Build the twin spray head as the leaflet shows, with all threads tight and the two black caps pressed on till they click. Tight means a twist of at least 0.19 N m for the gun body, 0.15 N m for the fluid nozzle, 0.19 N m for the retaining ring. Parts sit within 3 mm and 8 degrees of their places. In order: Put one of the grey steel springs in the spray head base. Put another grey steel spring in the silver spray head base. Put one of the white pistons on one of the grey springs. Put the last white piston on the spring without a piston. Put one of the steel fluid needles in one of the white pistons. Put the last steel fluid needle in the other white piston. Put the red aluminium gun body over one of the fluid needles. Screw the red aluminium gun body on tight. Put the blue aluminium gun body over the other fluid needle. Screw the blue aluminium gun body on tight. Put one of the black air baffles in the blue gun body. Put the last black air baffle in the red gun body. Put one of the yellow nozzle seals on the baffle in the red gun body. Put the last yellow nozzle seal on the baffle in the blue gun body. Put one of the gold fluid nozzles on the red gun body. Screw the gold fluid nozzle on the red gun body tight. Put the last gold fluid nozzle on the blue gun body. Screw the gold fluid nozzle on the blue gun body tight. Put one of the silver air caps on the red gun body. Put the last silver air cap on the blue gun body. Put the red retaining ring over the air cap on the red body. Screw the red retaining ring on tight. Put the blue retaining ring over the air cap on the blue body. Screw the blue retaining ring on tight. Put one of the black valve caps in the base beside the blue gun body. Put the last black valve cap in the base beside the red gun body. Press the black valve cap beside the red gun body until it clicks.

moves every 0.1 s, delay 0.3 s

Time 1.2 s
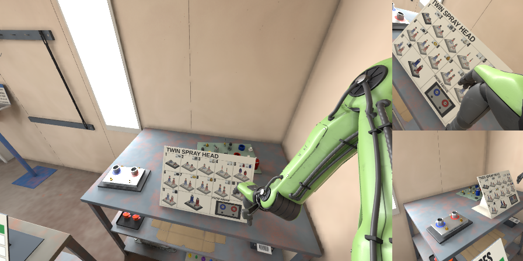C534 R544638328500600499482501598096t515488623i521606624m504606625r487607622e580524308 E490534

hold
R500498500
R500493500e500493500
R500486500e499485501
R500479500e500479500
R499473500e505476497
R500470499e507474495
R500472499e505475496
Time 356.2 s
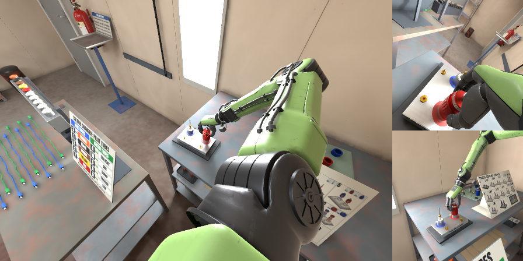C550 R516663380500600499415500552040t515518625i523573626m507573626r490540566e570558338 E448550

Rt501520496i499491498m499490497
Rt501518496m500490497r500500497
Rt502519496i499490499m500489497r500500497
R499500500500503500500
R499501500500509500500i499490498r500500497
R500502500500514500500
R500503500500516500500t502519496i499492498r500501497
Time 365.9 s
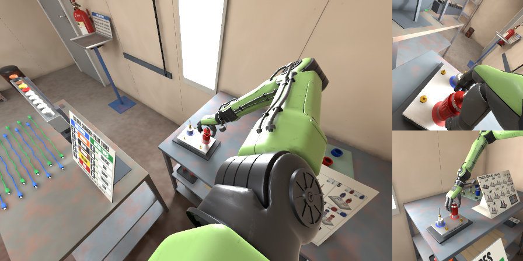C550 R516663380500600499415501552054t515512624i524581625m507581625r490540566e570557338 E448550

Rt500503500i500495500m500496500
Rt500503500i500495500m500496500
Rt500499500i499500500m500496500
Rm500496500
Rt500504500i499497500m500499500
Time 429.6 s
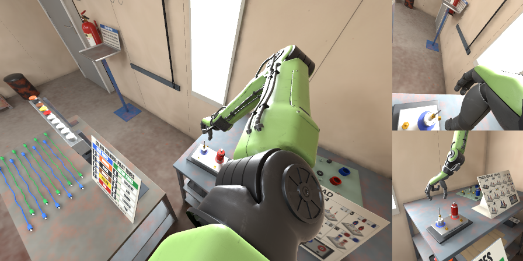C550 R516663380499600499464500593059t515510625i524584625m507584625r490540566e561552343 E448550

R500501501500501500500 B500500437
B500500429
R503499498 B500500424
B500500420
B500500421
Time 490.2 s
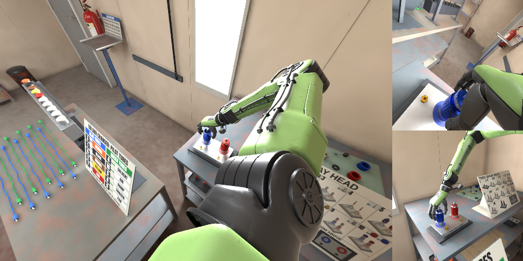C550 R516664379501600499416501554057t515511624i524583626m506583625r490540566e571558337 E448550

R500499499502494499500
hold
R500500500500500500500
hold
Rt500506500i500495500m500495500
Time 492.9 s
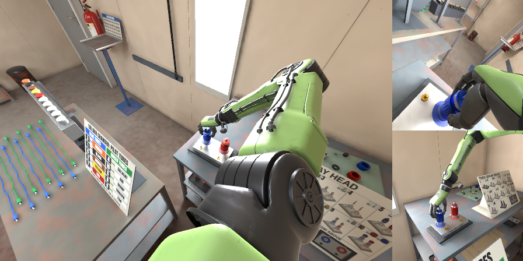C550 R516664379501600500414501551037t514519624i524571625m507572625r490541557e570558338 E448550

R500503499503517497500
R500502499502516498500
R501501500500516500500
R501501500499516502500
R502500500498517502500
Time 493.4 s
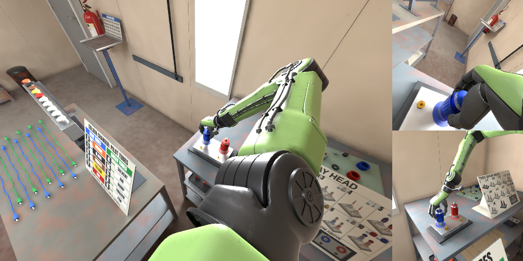C550 R516664380502600500433501574037t514519624i524570625m506571625r489543556e570557339 E448550

R501500500499517501500
R500501499500516500500
R500501499500516501500
R500501499500516503500
R501501500500516506500
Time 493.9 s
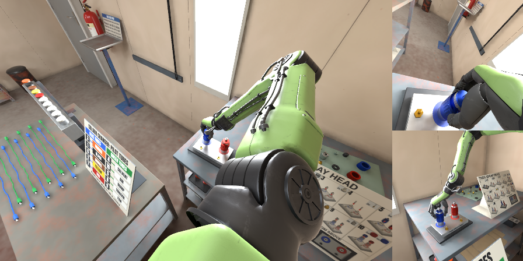C550 R516664379500600499457501590037t515520624i524571626m506572625r489543556e564554342 E448550

R501501500500516508500
R502500499499513507500
R501500500499507504500t504515497i499492498m500493498
R500501500t502507499i499495499m500496499
Rt499500500i500499500m500499500
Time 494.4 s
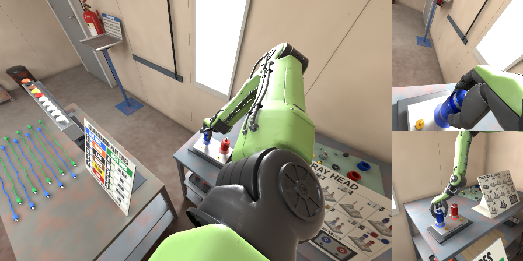C550 R516664379492600500484499599037t514520624i524571626m506572625r489543556e557551345 E448550

Rt499499500i500502500m500502500
Rt499497500i500503500m500503500
Rt500496500i500503500m500504500
Rt500492500i500509500m500508500r500499502
Rt501494500r500499505
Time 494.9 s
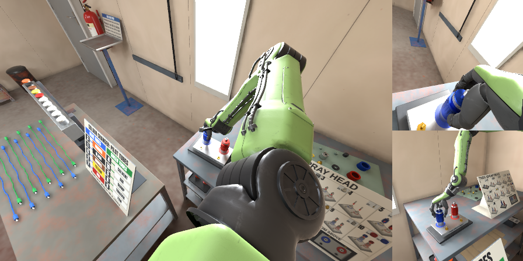C550 R517664379489599500491499600039t514519624i524573626m506573625r489543556e556551345 E448550

Rr500499506
Rm501502500r501499506
Rr501499505
R499500500501496498500
R498500500501490494500r500500502
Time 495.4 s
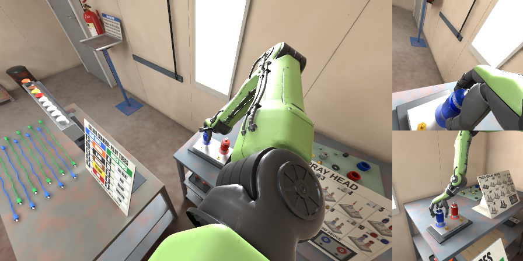C550 R517664379489599499491500600056t515511624i524582626m506582625r489542560e556551345 E448550

R498500500501485492500r500500501
R499500499500484493500
R499500499500484496500
R500500499499484498500
R500500500500484499500
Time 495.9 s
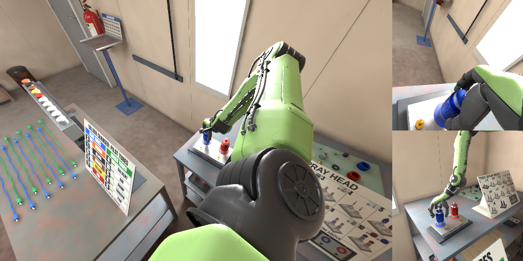C550 R516664379496600499479500598057t515511624i524583626m507583625r490541565e556551345 E448550

R500500500501484499500
R499501499501484499500
R499501499501483499500
R500501500500484499500
R500501501499484501500
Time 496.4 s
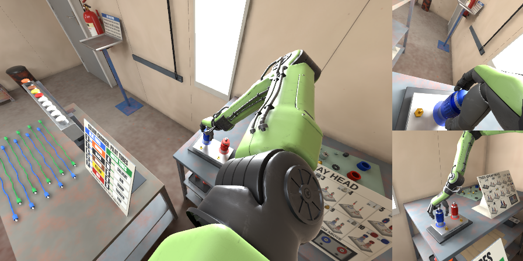C550 R516664379501600499452501588057t515511624i524583626m507583625r490541566e566555341 E448550

R500500501497484502500
R501499500497484503500
R501499500499484502500
R500498500502484500500
R500498499504484499500
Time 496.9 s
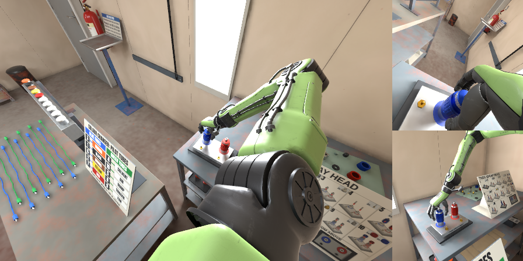C550 R516665379501600498428502570057t515511624i524583626m507583625r490541566e570558338 E448550

R499498499504484498500
R499498499505484498500
R499498499506484497500
R500499499505488498500
R500499499502494499500
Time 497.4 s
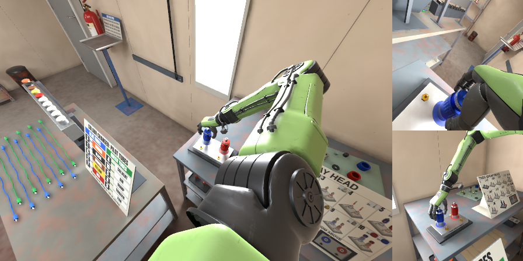C550 R516664379501600502411500546057t515511624i524583626m507583625r490541566e571558337 E448550

hold
R500500500
hold
hold
Rt500505500i500496499m500496500
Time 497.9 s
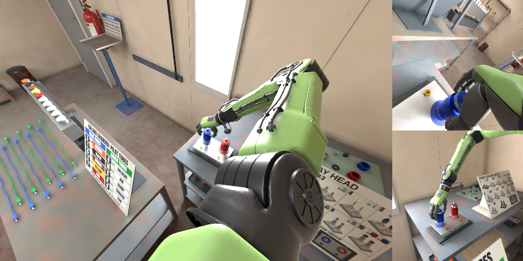C550 R516663379503600508405500530057t515511624i524583626m507583625r490541566e570558338 E448550

Rt500506500m500495500
Ri500495500
Rt500504500i500495500m500495500
Rt500504500m500495500
Ri500495500m500495500
Rt500499500m500495500
Ri500496500m500495500
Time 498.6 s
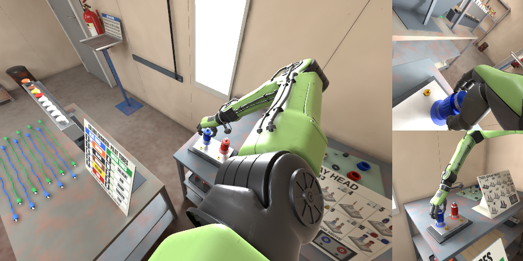C550 R516663379503600508405500530045t515516624i524577625m507577625r490541566e570558338 E448550

Rt500502500i499500500m500499500
Rt501509499i499497500m500497499r500500499
R501500500500501500500t501515498i499495499m500495498r500500497
R500500500498506501500t501516498i500493499m499493498
R500501501495512502500t501516497i499491498m499491497r500500497
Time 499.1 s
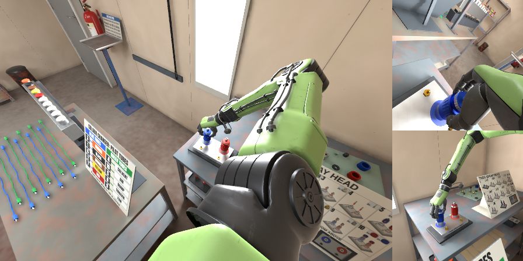C550 R516663379503600508405500530040t515517624i524572625m507572625r490541566e571558338 E448550

R500501501494516502500r500500497
R500502501495516502500
R500502501496516502500m500492498r500500497
R501503501496517502500
R500504500498517500500r500501497
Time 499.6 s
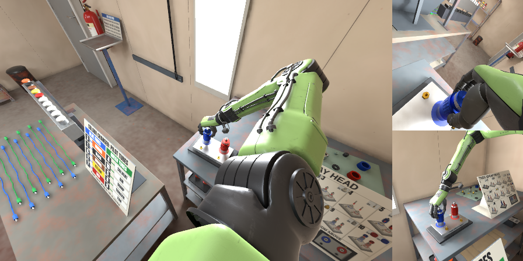C550 R516663379502600502410501544037t514519624i524571625m506571625r490541561e571558338 E448550

R500504499501516498500
R500503499502516498500
R501502499503516498500t503518497i500494499m500494499r500501499
R501501499501516499500
R501501499500516501500
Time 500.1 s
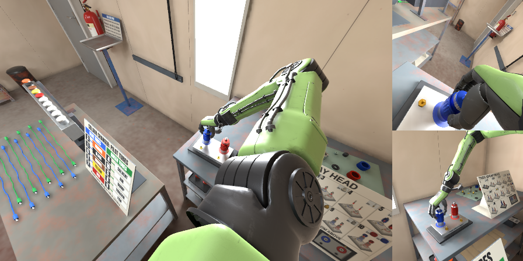C550 R516664380500600498425502566037t514518624i523570625m506570624r490541558e570557339 E448550

R501500500499517502500
R501500500498517502500
R500501500499516501500t504517497m500492498r499501499
R500501499500516500500
R500501499500516502500
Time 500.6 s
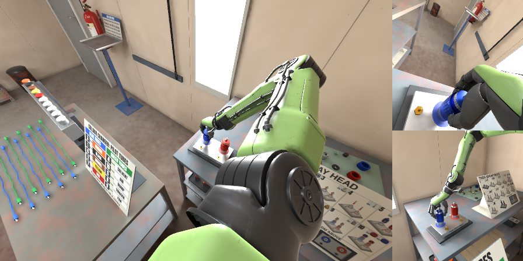C550 R516664379500600500449500586037t513519624i524571625m506571625r490542556e567556340 E448550

R500501499500516504500
R501501499500517507500
R501501499499515508500
R500501500499510506500
Rt503512498i499494499m500494499
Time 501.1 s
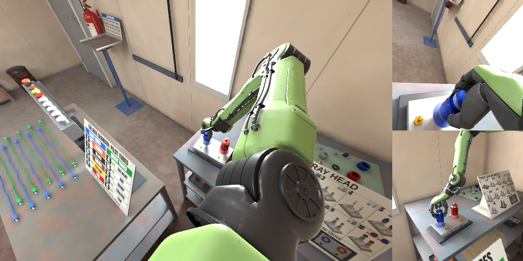C550 R516664379496600500476499597037t514519624i524571625m506571625r489543555e558551345 E448550

Rt501504500i500498500m500498500
Rt500499500i500501500m500501500
Rt500498500i500502500m500502500
Rt500497500i500504500m500503500
Rt500496500i500505500m500504500
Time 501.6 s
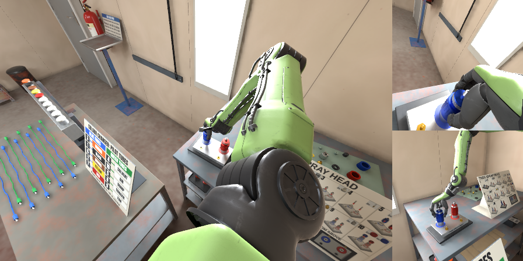C550 R516664379489599500491499600037t514519624i524571625m506572625r489543555e556551346 E448550

Rt501493500i500509500m500509500r500498504
Rt501495500r501497506
Rr501498507
Ri499502500r500499506
R500500500500499499500r500500504
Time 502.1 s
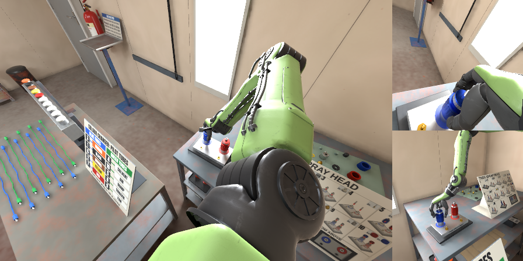C550 R516664379489599500491499600049t514513624i524578625m506578625r489543556e556551345 E448550

R499500499501493496500r500500503
R498500499501487493500
R498500500500484493500
R499500500500484494500
R500499500500484497500
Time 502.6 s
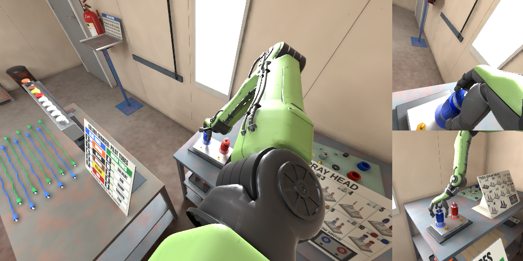C550 R516664379491600500487499599057t514510624i523583625m506583625r490540565e556551345 E448550

R501499500500484499500
R501500499500484499500
R499501499501484499500
R498501500501484499500
R499501500501484499500
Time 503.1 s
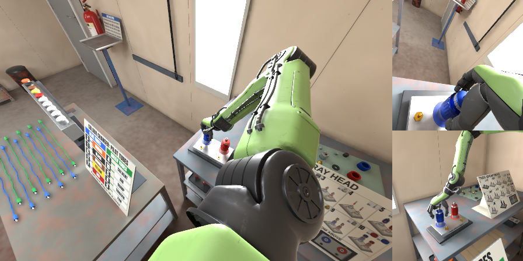C550 R516664379500600499462501593057t514510624i523583625m506583625r490540566e563553342 E448550

R500501500500484500500
R501501500498484501500
R501500500497484502500
R500499500498484502500
R500498499500484501500
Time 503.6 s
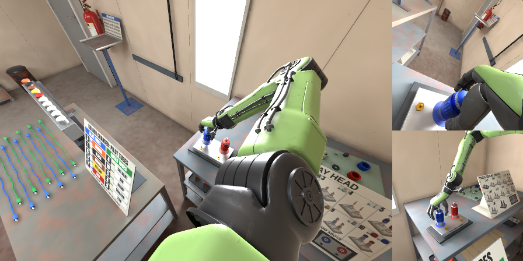C550 R516664379502600500435501576057t514510624i523583625m506583625r490540566e570557338 E448550

R500498499502484500500
R500498499504484499500
R500498499505484498500
R499498499506484497500
R499499499505485497500
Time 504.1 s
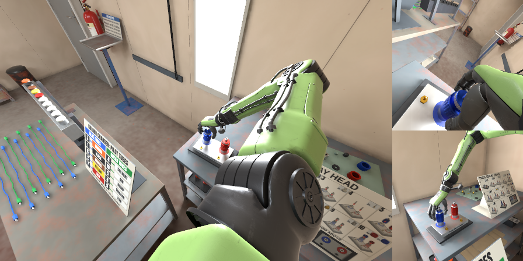C550 R516664379500600499416501554057t514510624i523583625m506583625r490540566e571558337 E448550

R500499499503490499500
hold
hold
hold
Rt501506500i500495500m500495500
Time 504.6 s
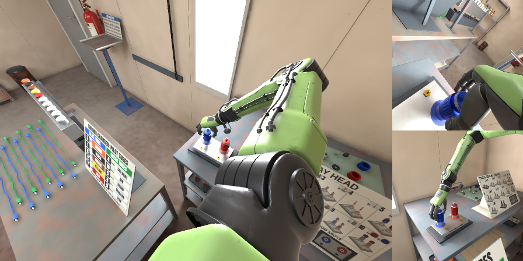C550 R516663379503600508405500530057t514510624i523583625m506583625r490540566e570558338 E448550

hold
Rt500505500i500495500m500495500
R500500499t500504500i500495500m500495500
Rt500504500i500495500m500495500
Rt500504500i500495500m500495500
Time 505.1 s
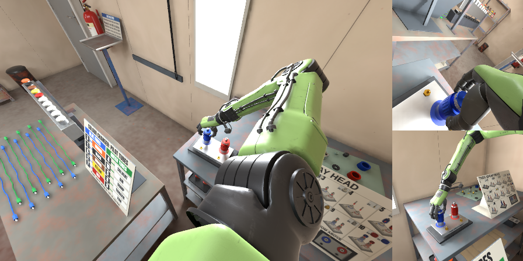C550 R516663379503600508405500530050t515514624i523579625m506579625r490540566e571558338 E448550

Rt500499500i500495500m500495500
Ri500498500m500498500
Rt500506499i500498499m500498499r500500499
Rt501513498i500495499m500495498r500500497
R500500500499504500500t501517497i499493498m500493497
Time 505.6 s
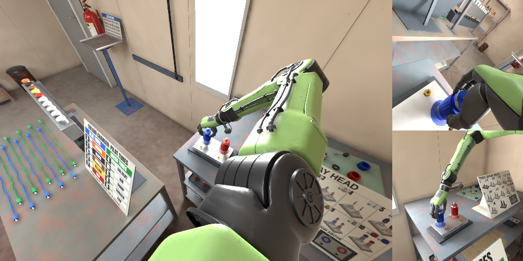C550 R516663379503600508405500530040t515517624i524572626m506572626r490540566e571558338 E448550

R500500500497510501500m500493498r500500497
R500500500495514502500i499491499m500492498r500500497
R500501501495516502500
R500502501495517502500r500500497
R500502500495516502500t503516497i499493498
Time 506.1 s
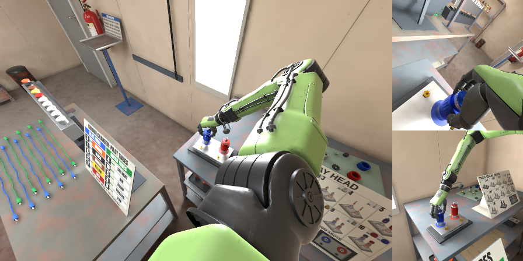C550 R516664379502600505408500538037t514519624i524572625m506572625r490540562e571558338 E448550

R500503500497516501500r500501497
R500503500500516499500
R500503499502517498500
R500502498503517497500t503517497r500501498
R500501498502516498500
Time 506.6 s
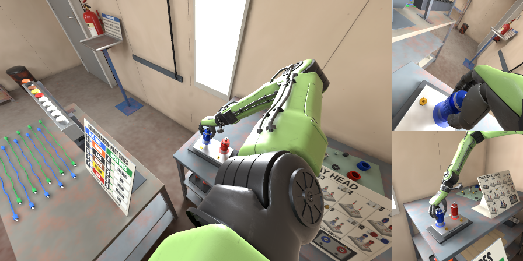C550 R516664379500600498422501563037t514518624i524570625m506571625r490541558e571558338 E448550

R500501499500516500500
R501500499499516502500
R501500499498516502500
R500500499499516501500
R500501499500516500500
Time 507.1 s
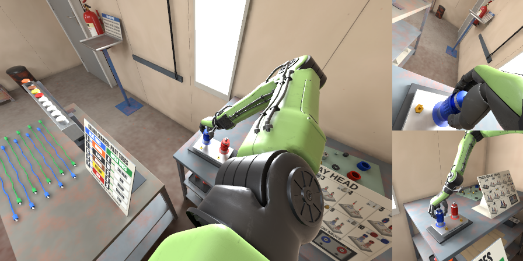C550 R516664379502600500442501581037t513519624i524570625m506571625r490542556e568556339 E448550

R500501499500516501500
R500501499500516503500t504516497i499492499r500501500
R500501499500517505500
R501501499499517508500
R501500499498513507500
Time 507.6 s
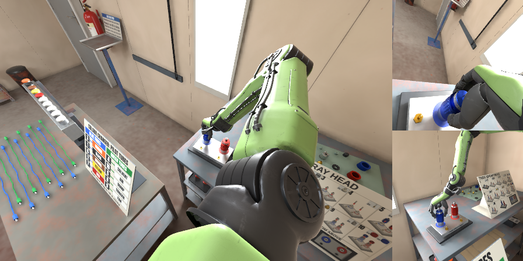C550 R516664379498600500470500595037t514519624i524571625m506571625r490542556e560552344 E448550

R500500499499506504500e501500500
Rt502508499i499496499m500496499
Rt499500500i500499500m500499500
Rt500498500i500501500m500501500
Rt500497500i500502500m500503500
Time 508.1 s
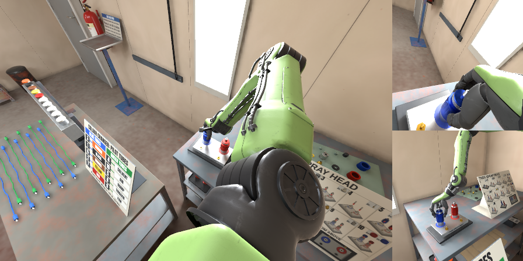C550 R516664379489599500490499600037t515519624i524571626m506571625r490543556e556551345 E448550

Rt500496500i500504500m500504500
Rt500493500i500510500m500509500r500499502
Rt500495500r500498506
Rr500497507
Rt501499500r500498506
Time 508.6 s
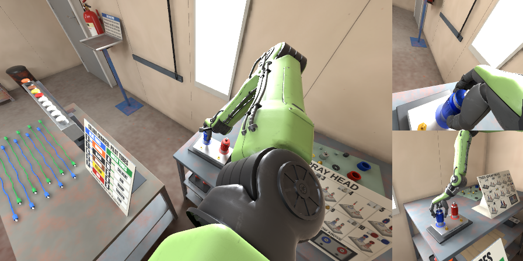C550 R516664379489599500490499600045t514515624i524575626m506576625r490543556e557551345 E448550

Rr500499504
R500500500500497498500r500500503
R499500500501491494500
R498500500501486492500
R498500499500484493500
